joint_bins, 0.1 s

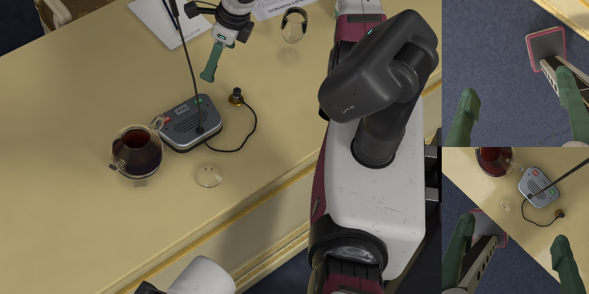R joints -4 99 117 -85 71 -139, 327 -354 363, 17 7 -98, -26 -96 -12, 100. L joints 4 130 126 -54 71 -150, 272 287 474, 0 0 -100, 0 -100 0, 100. Torso joints 880. Camera 242 641 1553, 3 -55 -84, -99 -14 5

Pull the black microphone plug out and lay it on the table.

114 110 118 105 121 132 255 128 128 128 128 128 128 255 128
